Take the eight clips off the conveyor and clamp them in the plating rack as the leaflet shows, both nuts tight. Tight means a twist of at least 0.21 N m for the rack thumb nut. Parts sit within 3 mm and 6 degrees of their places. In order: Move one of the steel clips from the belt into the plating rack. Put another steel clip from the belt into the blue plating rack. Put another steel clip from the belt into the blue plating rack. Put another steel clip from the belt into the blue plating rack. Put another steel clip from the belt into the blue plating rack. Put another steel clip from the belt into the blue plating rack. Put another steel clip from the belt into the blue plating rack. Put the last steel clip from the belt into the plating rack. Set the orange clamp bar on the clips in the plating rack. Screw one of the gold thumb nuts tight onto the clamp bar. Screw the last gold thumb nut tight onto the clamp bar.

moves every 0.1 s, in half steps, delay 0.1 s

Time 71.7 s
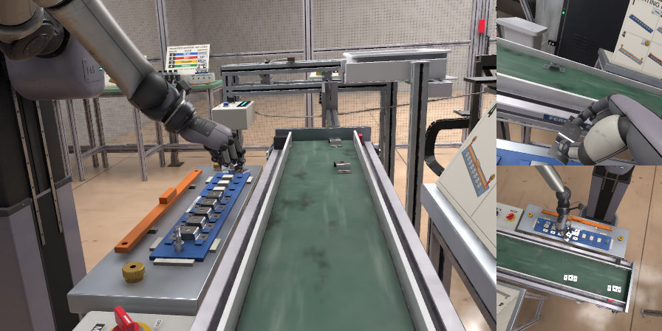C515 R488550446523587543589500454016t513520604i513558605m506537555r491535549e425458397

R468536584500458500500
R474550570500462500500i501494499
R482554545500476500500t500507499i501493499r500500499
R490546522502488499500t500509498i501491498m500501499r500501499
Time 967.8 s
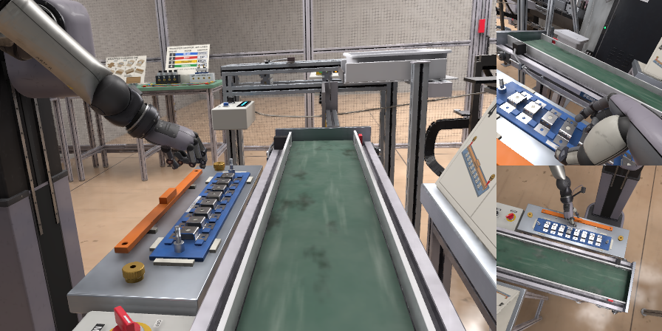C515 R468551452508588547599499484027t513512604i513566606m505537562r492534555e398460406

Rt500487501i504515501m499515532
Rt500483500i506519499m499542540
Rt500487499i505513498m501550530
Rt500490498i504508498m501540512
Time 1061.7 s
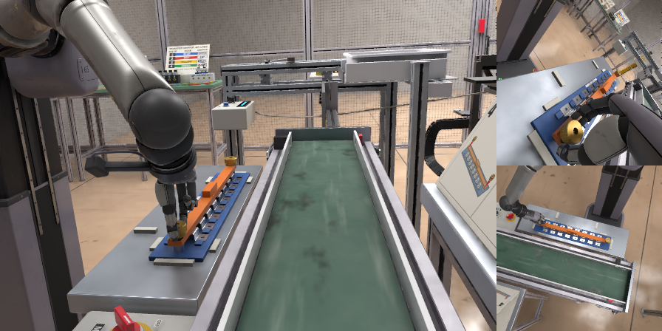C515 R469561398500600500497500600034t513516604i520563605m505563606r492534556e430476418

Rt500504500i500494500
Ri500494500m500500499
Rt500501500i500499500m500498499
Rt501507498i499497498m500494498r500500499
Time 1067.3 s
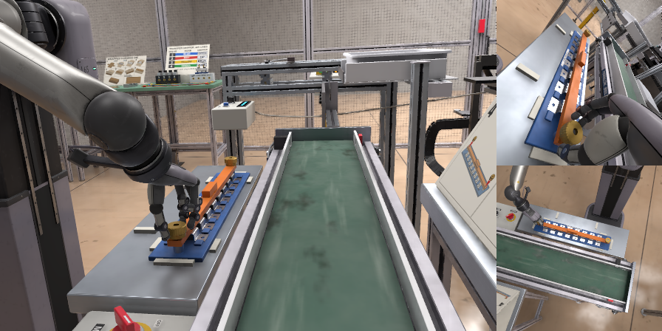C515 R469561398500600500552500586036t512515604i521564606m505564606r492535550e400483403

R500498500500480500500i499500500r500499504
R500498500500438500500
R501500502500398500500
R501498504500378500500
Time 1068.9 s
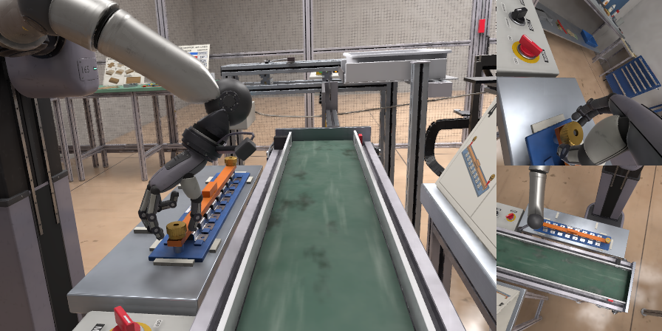C515 R469561398500600500409500459036t512515604i520564606m506564605r492534555e428477416

R499498502500372500500
R499498504500372500500
R499498504500372500500
R499498504500374500500
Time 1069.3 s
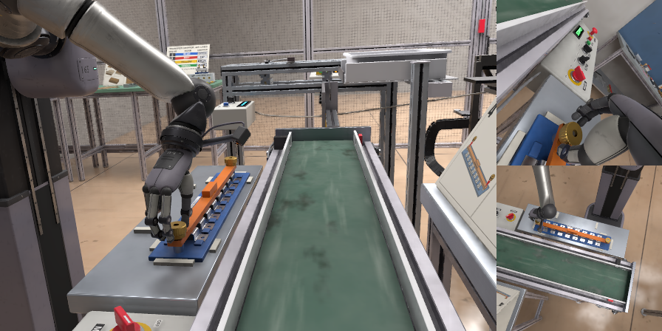C515 R469561398500600500466500406036t512515604i520564606m506564605r492534555e419471411

R499498502499374498500e388514459
R499498502499372498500
R499498502500378500500
R499500504500392500500
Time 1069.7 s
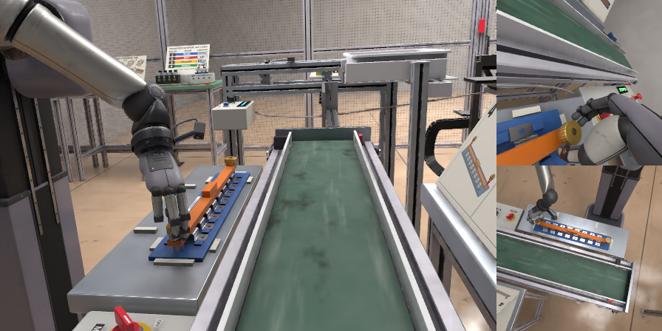C515 R469561398500600500544501410036t512515604i520564606m506564605r492534555e400471404

R502502506499406498500e440512494
R502502506499408498500
R500498500499402498500
R501496496499394498500
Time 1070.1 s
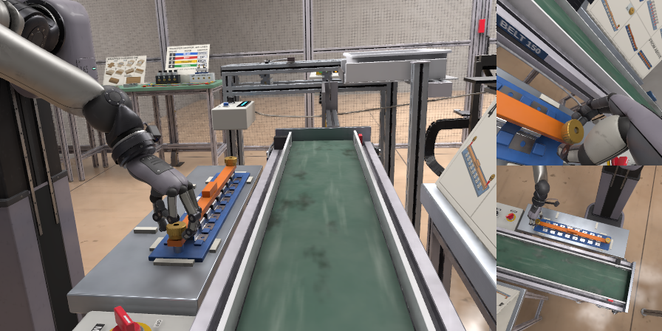C515 R469561399500600500589500455036t512515604i520564606m506564605r492534555e388473402

R503494497499386498500
R507494502500378500500
R505496509502372501500
R498498509503370503500
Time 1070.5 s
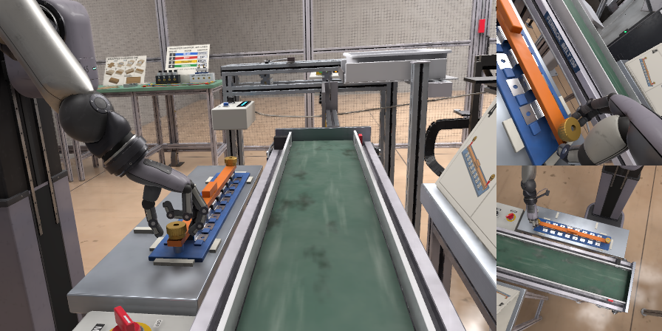C515 R470561397501600498597499523036t512515604i520564606m506564605r492534555e408457410

R495500505502370501500e572560519
R495500504501372502500
R497498505501372502500
R500498506501384502500
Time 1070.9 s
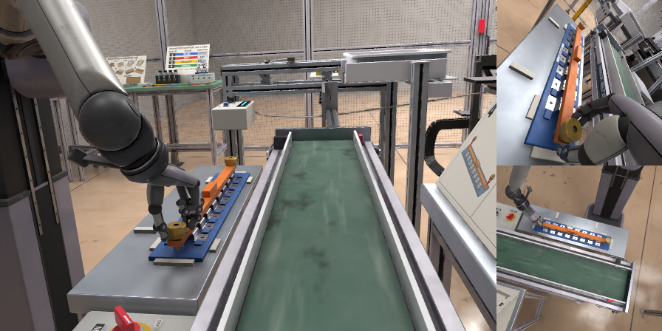C515 R469561398501600499550500587036t512515604i520564606m506564605r492534555e423466414

R497498505502422501500
hold
R497498503500490500500
R499496502
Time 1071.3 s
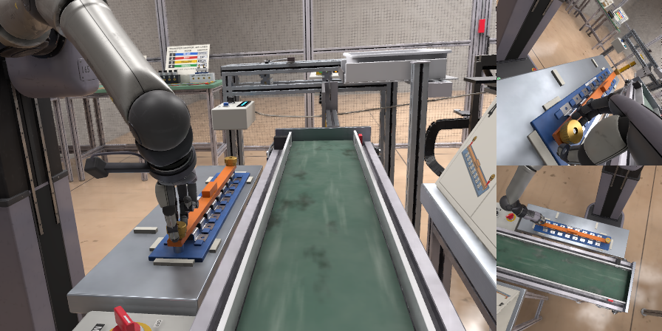C515 R469561398500600500498500600036t512515604i520564606m506564605r492534555e430476418

hold
Rt500505501i500494500m500496501
hold
Rt500504500i500494500m500495500
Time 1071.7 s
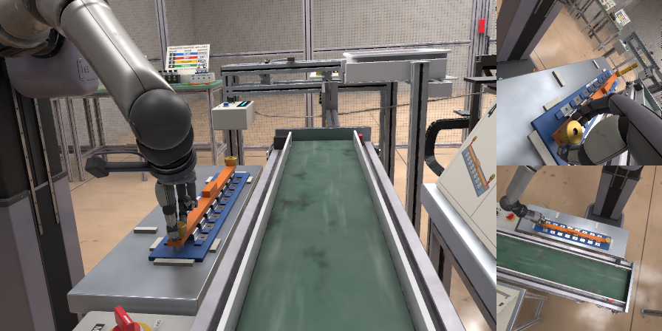C515 R469561398500600500497500600035t512516604i520563606m506563605r492534555e430476418

Rt500506500i500494500m500494500
Rt500506500i500494500m500494500
Rt500501500i500498500m500499500
Rt501513496i499493497m499495497r500500499
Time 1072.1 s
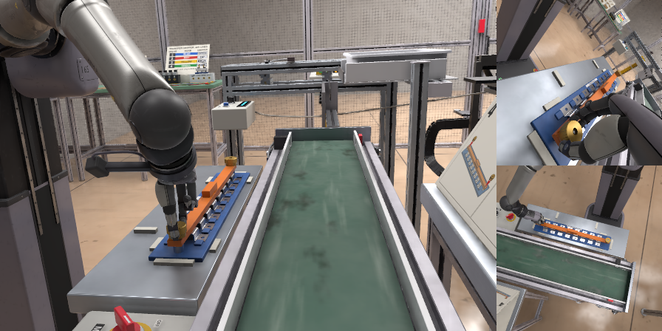C515 R469561398500600500497500600025t512520605i520557606m506558606r492534555e430476418

Rt503524491i499488496m499490495r500500497
R498500501500510500500t503530488i498485495m499486494
R499498502500550500500i498485495
R499498502499592498500i497483495m500486495r500500498e456444477
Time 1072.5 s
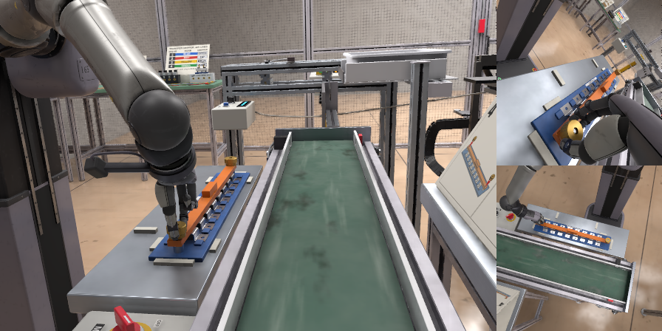C515 R469561398500600500502500600021t512523604i520557605m505557605r492534553e430475418

R501498502499620498500r500500498
R501498502500630500500r500500498
R501498502500630500500
R500498500500630500500t504529488r500500498e429446483
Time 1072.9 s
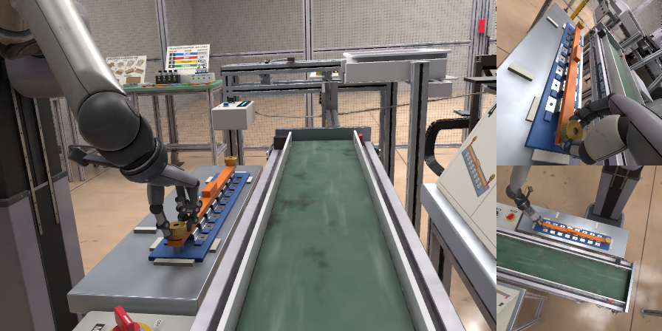C515 R469561398500600500568500573021t512522604i520556606m505557605r492534551e421464413

R502498499500628500500
R499498498500626500500
R498500501501620502500r500501498e366556447
R499500502501614504500e378588452
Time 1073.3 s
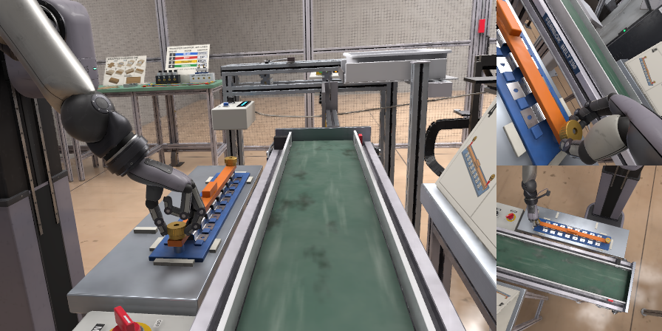C515 R470561398501600500600499502021t513522604i520556606m505556605r492534549e405458409

R499500504501614502500e420604467
R498498501498620501500
R498498499496626501500i498484494r500501499
R499498498496628501500
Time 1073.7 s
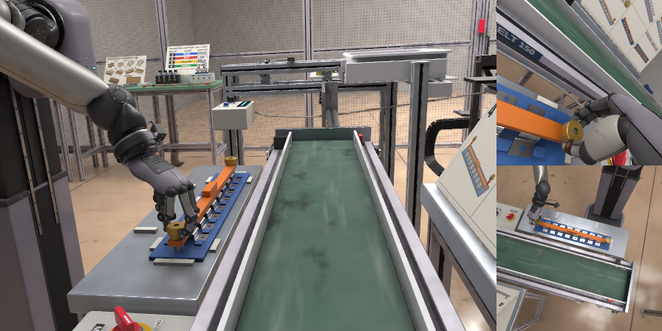C515 R470561398500600502576501435021t511523604i520556606m505557605r492535548e390473402

R500498500496628501500
R500498500498630501500
R500498500498630501500
R500498500498630501500
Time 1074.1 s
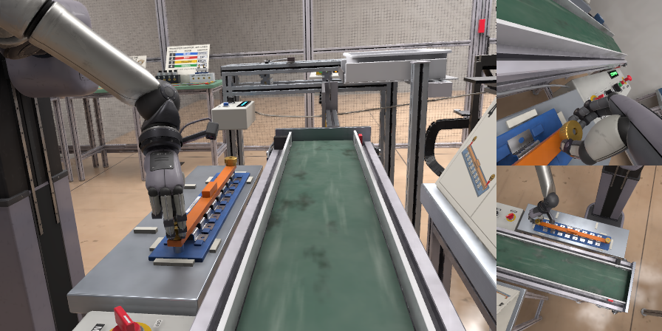C515 R470561398500600501505501400021t512522604i521555605m505556605r492536547e408470406

R498498501498630501500
R498498501498630501500
R498498501500630500500
R499498502500630500500
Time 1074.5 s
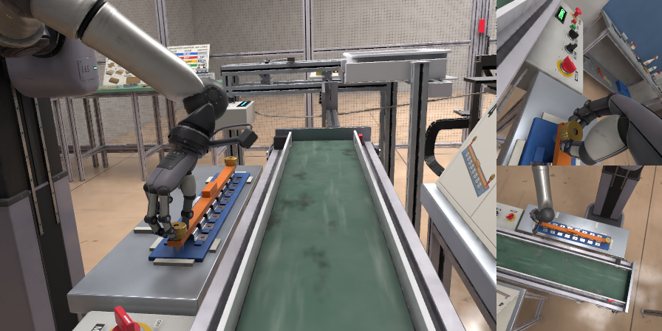C515 R470561398500600500431500428021t511522604i521555605m505556605r492536547e424472413

R499498502500630500500
R501498502500630500500
R501498502500630500500
R501498502500630500500t506530488
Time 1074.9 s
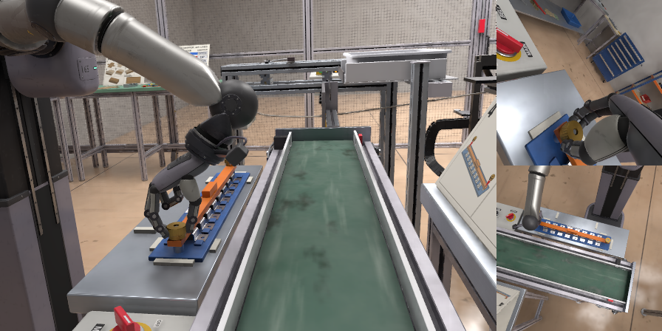C515 R470561398500600500400500502021t511522604i521555605m505556605r492536547e431481418

R501498502500620500500
R501498502500606500500
R501498502500594500500
R501498502500590500500
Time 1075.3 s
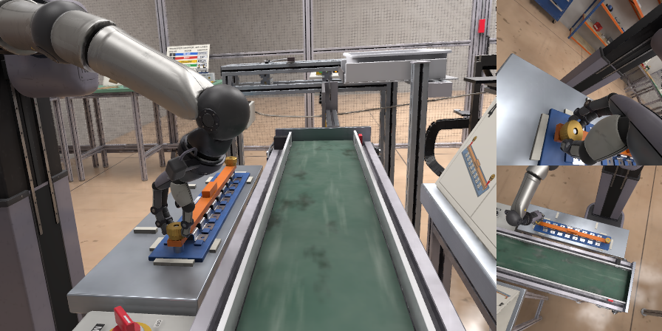C515 R470561398500600500427500568021t511522604i521555605m505557605r492536547e431489419

R501498502499590498500
R501498502500588500500t507529488i496483494
R501496504500570500500
R501496504500540500500
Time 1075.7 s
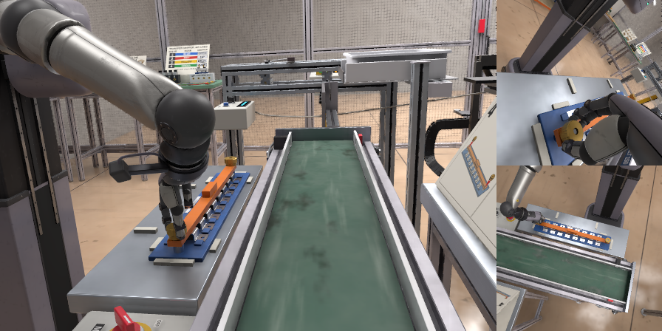C515 R469561398500600500473500596021t509523604i521555605m505557605r492536547e423488413

Rt510529488
hold
hold
R503498503499512498500t512529488
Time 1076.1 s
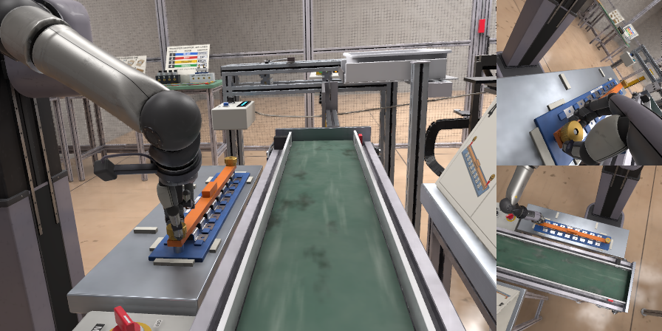C515 R469561398500600500485499599021t509523604i521555605m505557605r492536547e419487410

R503498503499520498500
R503496503499520498500
hold
Rt513529488m499486494
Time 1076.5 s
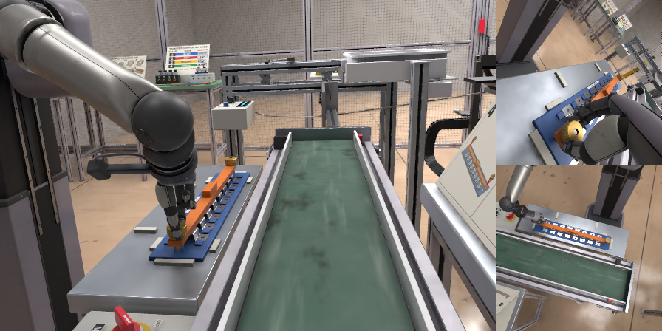C515 R469561398500600501494499600021t509523604i521555605m505557605r492536547e417486409

R503498503498500501500
hold
hold
Rt509523492i497487496m500489496
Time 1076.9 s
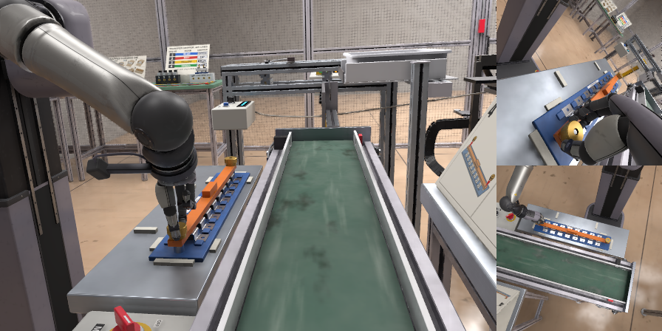C515 R469561398500600500495500600022t511522604i521555605m505557605r492536547e417486409

Rt503508498i499496499m500496499
Rt500499500i500501500m500501500
Rt500498500i500502500m500502500
Rt500497500i500503500m500503500
R501498502t500497500i500503500m500504500
Rt501489500i500512500m500511500r500499504
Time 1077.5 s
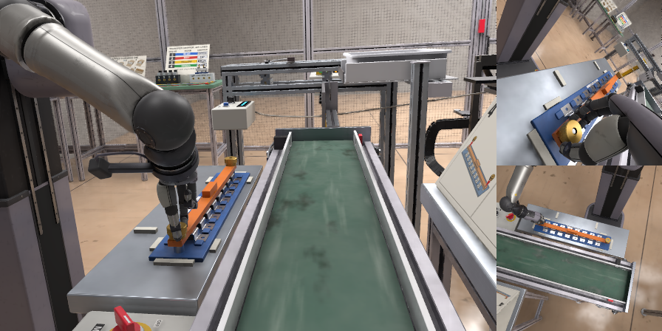C515 R470561398500600500495500600028t511519604i521559606m505560606r492536547e417486409

Rt502487500i499513500m500512500
Rt502490500r500500505
Rr500499505
hold
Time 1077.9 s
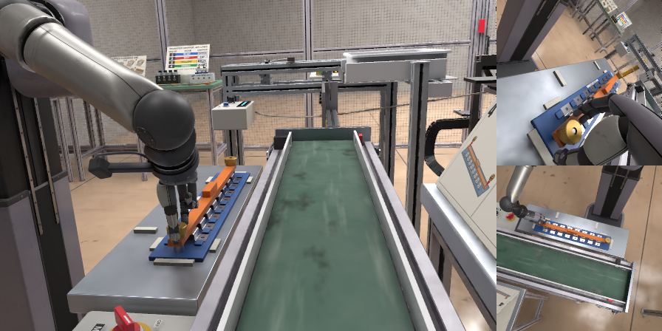C515 R470561398500600500495500600052t512507605i520571606m505571606r492535551e417486409

Rr500499503
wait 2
R499496502
R499486502
R499474502
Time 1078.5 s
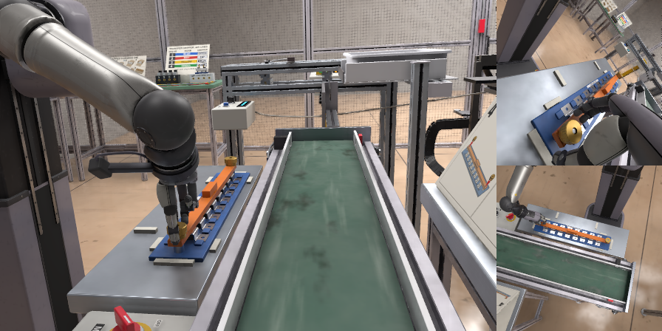C515 R470561398500600500495500600053t512506605i520572606m505572606r492534555e417486409

R499450502
R499426502e473474487
R499404502
R498394501
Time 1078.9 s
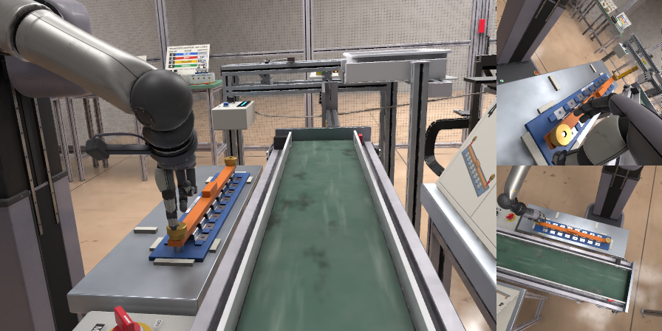C515 R470553398500600500495500600053t512506605i520572606m505572606r492534555e414482407

R499406502
R499428502
R499460502
R499482502
